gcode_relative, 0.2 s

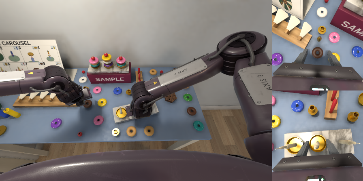R 400 -9 36, 41 10 -91, 22 -98 0, 58. L 456 277 69, 39 15 -91, 38 -93 1, 68. Base. Head -2 56. Camera 126 -1 632, 55 -2 -83, -4 -100 0

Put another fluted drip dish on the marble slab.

T1 G91 G1 X0.0 Y0.0 Z0.0 A0.0 B0.0 C0.0 S73.3
